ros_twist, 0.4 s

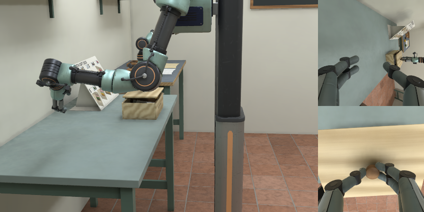R 326 -516 146, 0 1 -100, -1 -100 -1, 18, tips 0 -17 144, 12 17 146, -12 20 146. L 522 140 223, 15 -79 -60, -21 -61 76, 50, tips 0 34 146, 12 -33 147, -12 -33 147. Base. Camera -38 1576 563, 13 -96 -24, -99 -13 -2

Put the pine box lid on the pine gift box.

right_twist: {linear: {x: 0.005, y: 0.003, z: -0.013}, angular: {x: -0.02, y: -0.01, z: 0.00}}
right_gripper: {position: 0.004}
right_thumb: {thumb_x: 0.000, thumb_y: 0.000, thumb_z: 0.000}
right_index: {index_x: 0.000, index_y: 0.000, index_z: 0.000}
right_middle: {middle_x: 0.000, middle_y: 0.000, middle_z: 0.000}
left_twist: {linear: {x: 0.000, y: 0.000, z: 0.000}, angular: {x: 0.00, y: 0.00, z: 0.00}}
left_gripper: {position: 0.050}
left_thumb: {thumb_x: 0.000, thumb_y: 0.000, thumb_z: 0.000}
left_index: {index_x: 0.000, index_y: 0.000, index_z: 0.000}
left_middle: {middle_x: 0.000, middle_y: 0.000, middle_z: 0.000}
cmd_vel: {linear: {x: 0.000, y: 0.000}, angular: {z: 0.000}}
